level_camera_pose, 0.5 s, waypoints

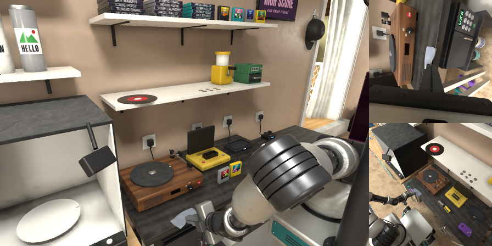R 16 652 675, -45 58 68, 32 82 -48, 3. Camera 1451, 0 34 94, 100 1 0
R504663419455558568532582452003

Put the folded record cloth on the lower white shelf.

R496642432464576555542566437006
